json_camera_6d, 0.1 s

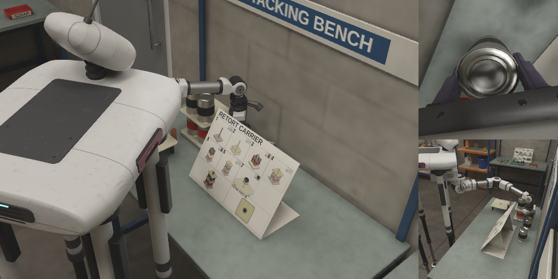R 139 -30 1971, 14 81 58, -13 59 -79, 73. Base. Camera 2040, 0 -80 -60
{"arm": {"position": [0.139, -0.030, 1.971], "rotation": [0.981, -0.032, -0.189, -0.134, 0.592, -0.795], "gripper": 0.073}, "base": [0.000, 0.000, 0.000]}

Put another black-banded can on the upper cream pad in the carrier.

{"arm": {"position": [0.137, -0.059, 1.950], "rotation": [0.980, -0.055, -0.192, -0.125, 0.578, -0.807], "gripper": 0.063}, "base": [0.000, 0.000, 0.000]}
